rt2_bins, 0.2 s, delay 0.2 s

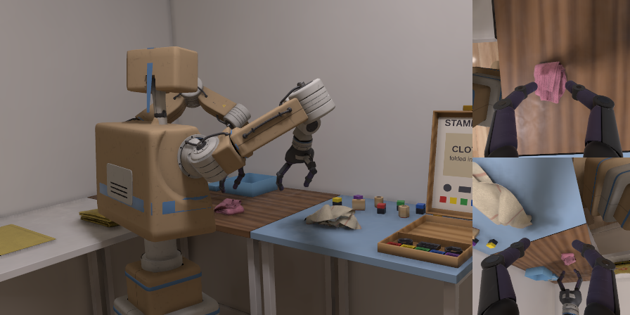R 406 -168 157, 11 41 -91, -96 26 0, 70, tips 0 -43 146, 0 43 147. L 390 188 96, -8 35 -93, 97 23 0, 46, tips 0 32 146, 0 -31 147. Base. Camera -652 -1417 521, 55 82 -16, 82 -56 -5

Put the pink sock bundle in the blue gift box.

0 128 128 128 128 128 128 114 128 128 128 128 128 128 128 129 115 128 128 128 162 128 128 128 128 128 128 128 128 128
